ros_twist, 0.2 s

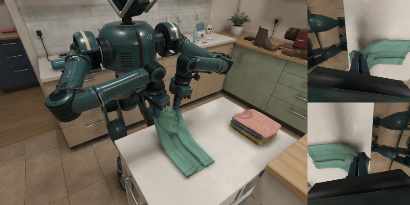R 353 -43 951, -7 10 -99, -98 -17 6, 5. L 348 64 951, -6 -11 -99, 98 -20 -4, 4. Base. Camera 827 -346 1402, -70 43 -57, 52 85 0

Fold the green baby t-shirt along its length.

right_twist: {linear: {x: -0.021, y: -0.001, z: 0.000}, angular: {x: 0.01, y: -0.02, z: 0.06}}
right_gripper: {position: 0.003}
left_twist: {linear: {x: -0.021, y: -0.001, z: 0.000}, angular: {x: 0.01, y: -0.01, z: -0.08}}
left_gripper: {position: 0.004}
cmd_vel: {linear: {x: 0.000, y: 0.000}, angular: {z: 0.00}}
